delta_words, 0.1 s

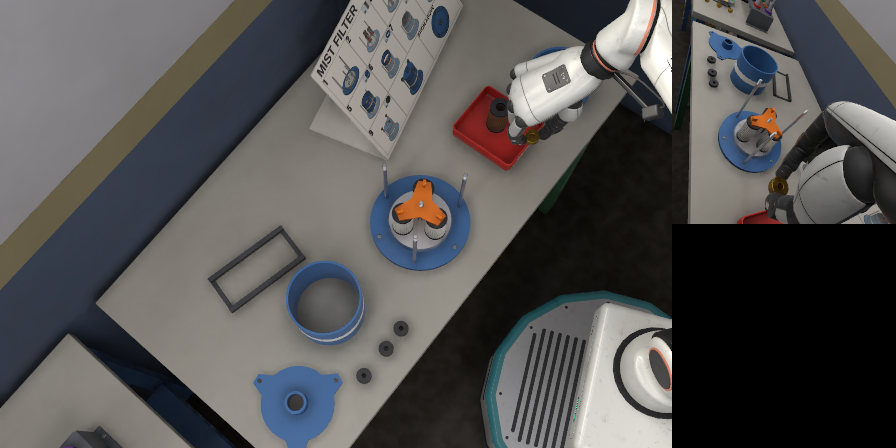R 244 1204 557, 0 100 1, -98 0 -21, 7, tips 21 47 176, 22 87 178, 9 63 89, -14 60 80, -31 59 72. Camera 2308, -9 95 31, 100 9 0

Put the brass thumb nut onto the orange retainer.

R left 38 up 5 near 15 tipnear 1 ccw 7 close 7t502518495i502484495m500500500r500500500l501500500
